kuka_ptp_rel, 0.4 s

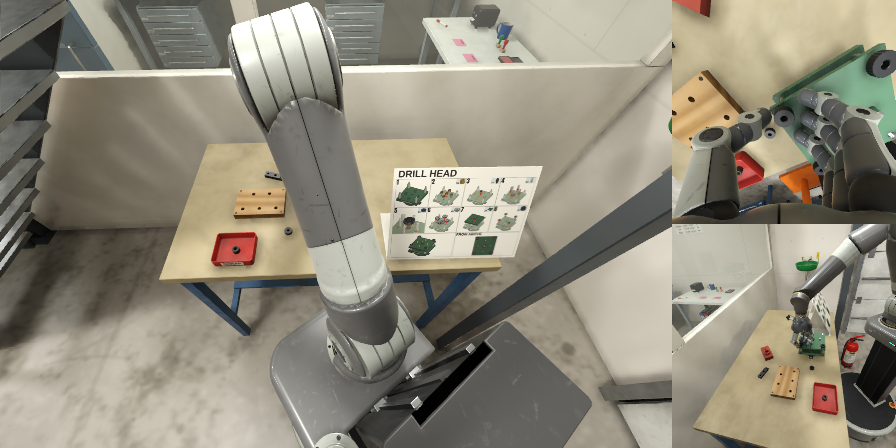R joints 1 27 -23 111 0 52 113, 528 -171 123, 0 0 -100, -93 -36 0, 38, tips 0 -29 176, 30 26 178, 0 32 178, -30 26 178. Torso joints 817. Base. Head -36 55. Camera -2 114 795, 46 -34 -82, -59 -81 0

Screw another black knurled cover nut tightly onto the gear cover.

PTP_REL {A1 8.50, A2 -1.39, A3 10.35, A4 0.39, A5 -6.35, A6 -1.38, A7 -41.97}
GRIP(28.1)
SET_thumb({thumb_x 0.0, thumb_y 4.8, thumb_z 0.1})
SET_index({index_x 0.0, index_y -4.9, index_z -0.1})
SET_middle({middle_x 0.0, middle_y -9.4, middle_z -0.1})
SET_ring({ring_x 0.0, ring_y -4.6, ring_z 0.5})
